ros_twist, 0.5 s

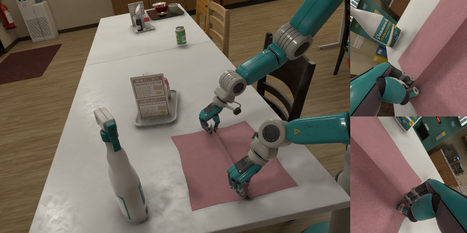R 410 -172 13, 3 1 -100, 100 3 3, 0, tips 10 17 82, 13 27 81, 2 27 82, -8 28 81, -18 30 72. L 400 70 13, 3 0 -100, -100 -3 -3, 0, tips 10 -17 82, 13 -27 81, 4 -28 82, -8 -29 81, -18 -30 72. Camera 541 549 531, -4 -85 -52, -98 14 -15

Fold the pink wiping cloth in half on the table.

right_twist: {linear: {x: 0.029, y: -0.001, z: 0.174}, angular: {x: 0.01, y: -0.28, z: 0.00}}
right_gripper: {position: 0.000}
right_thumb: {thumb_x: 0.000, thumb_y: 0.000, thumb_z: 0.000}
right_index: {index_x: 0.000, index_y: 0.000, index_z: 0.000}
right_middle: {middle_x: 0.000, middle_y: 0.000, middle_z: 0.000}
right_ring: {ring_x: 0.000, ring_y: 0.000, ring_z: 0.000}
right_little: {little_x: 0.000, little_y: 0.000, little_z: 0.000}
left_twist: {linear: {x: 0.030, y: 0.001, z: 0.173}, angular: {x: 0.00, y: -0.26, z: 0.00}}
left_gripper: {position: 0.000}
left_thumb: {thumb_x: 0.000, thumb_y: 0.000, thumb_z: 0.000}
left_index: {index_x: 0.000, index_y: 0.000, index_z: 0.000}
left_middle: {middle_x: 0.000, middle_y: 0.000, middle_z: 0.000}
left_ring: {ring_x: 0.000, ring_y: 0.000, ring_z: 0.000}
left_little: {little_x: 0.000, little_y: 0.000, little_z: 0.000}
